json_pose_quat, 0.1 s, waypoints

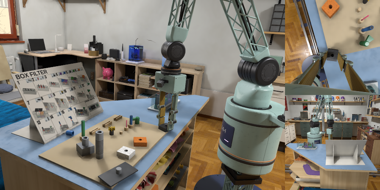R 495 74 42, 0 0 -100, 56 -83 0, 46. Base. Camera 751 1014 465, -14 -95 -29, -99 13 6
{"arm": {"position": [0.495, 0.074, 0.042], "rotation": [0.002, -0.957, -0.291, -0.001], "gripper": 0.046}, "base": [0.000, 0.000, 0.000]}

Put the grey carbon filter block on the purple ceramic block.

{"arm": {"position": [0.494, 0.073, 0.053], "rotation": [0.001, -0.955, -0.297, 0.000], "gripper": 0.033}}
